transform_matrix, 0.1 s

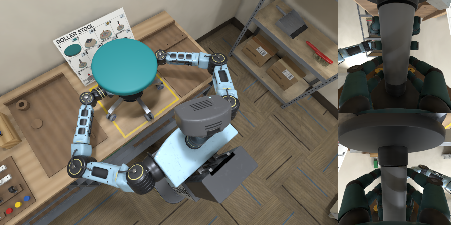R 520 -3 942, 0 97 -23, -100 1 1, 45, tips 19 -32 131, 19 29 130, -19 28 131, -19 -31 131. L 520 3 1008, 0 -100 0, 100 0 0, 45, tips 19 32 131, 19 -28 131, -19 -28 131, -19 32 131. Base. Camera 36 216 1861, 22 -29 -93, -63 -77 9
right matrix: -0.007 -1.000 0.004 0.520 -0.234 0.005 0.972 -0.003 -0.972 0.006 -0.234 0.942; gripper: 0.045; thumb: 0.019 -0.032 0.131; index: 0.019 0.029 0.130; middle: -0.019 0.028 0.131; ring: -0.019 -0.031 0.131
left matrix: -0.001 1.000 0.004 0.520 0.000 0.004 -1.000 0.003 -1.000 -0.001 0.000 1.008; gripper: 0.045; thumb: 0.019 0.032 0.131; index: 0.019 -0.028 0.131; middle: -0.019 -0.028 0.131; ring: -0.019 0.032 0.131
base: 0.000 0.000 0.000

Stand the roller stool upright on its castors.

right matrix: -0.005 -1.000 0.003 0.518 -0.231 0.004 0.973 -0.003 -0.973 0.004 -0.231 0.946; gripper: 0.030; thumb: 0.019 -0.006 0.123; index: 0.019 -0.003 0.118; middle: -0.019 -0.003 0.118; ring: -0.019 0.004 0.118
left matrix: 0.001 1.000 0.001 0.519 -0.002 0.001 -1.000 0.003 -1.000 0.001 0.002 1.012; gripper: 0.030; thumb: 0.019 0.008 0.124; index: 0.019 0.004 0.118; middle: -0.019 0.004 0.118; ring: -0.019 -0.004 0.118
base: 0.000 0.000 -0.001
